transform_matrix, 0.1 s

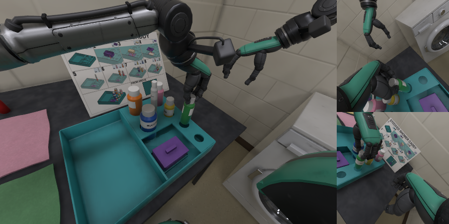R 425 -444 216, 0 0 -100, 84 54 0, 57, tips 15 11 124, 21 82 126, 4 83 125, -13 83 121, -28 85 109. L 409 -252 181, 0 -1 -100, -25 97 -1, 17, tips 16 -30 124, 21 -61 125, 4 -62 125, -12 -56 122, -27 -58 109. Base. Head -26 32. Camera 177 -39 397, 63 -37 -68, -42 -90 10
right matrix: -0.537 0.844 0.002 0.425 0.844 0.537 0.003 -0.444 0.001 0.004 -1.000 0.216; gripper: 0.057; thumb: 0.015 0.011 0.124; index: 0.021 0.082 0.126; middle: 0.004 0.083 0.125; ring: -0.013 0.083 0.121; little: -0.028 0.085 0.109
left matrix: -0.967 -0.253 -0.001 0.409 -0.253 0.967 -0.006 -0.252 0.002 -0.006 -1.000 0.181; gripper: 0.017; thumb: 0.016 -0.030 0.124; index: 0.021 -0.061 0.125; middle: 0.004 -0.062 0.125; ring: -0.012 -0.056 0.122; little: -0.027 -0.058 0.109
base: 0.000 0.000 0.000
head: -0.450 0.551

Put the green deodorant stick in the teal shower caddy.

right matrix: -0.537 0.844 0.002 0.425 0.844 0.537 0.003 -0.444 0.002 0.004 -1.000 0.216; thumb: 0.015 0.010 0.124; ring: -0.012 0.083 0.121; little: -0.027 0.085 0.109
left matrix: -0.967 -0.254 0.003 0.410 -0.254 0.967 -0.008 -0.252 -0.001 -0.009 -1.000 0.175; gripper: 0.002; thumb: 0.017 -0.045 0.119; index: 0.020 -0.051 0.122; middle: 0.004 -0.056 0.123; little: -0.027 -0.059 0.109
head: -0.448 0.551
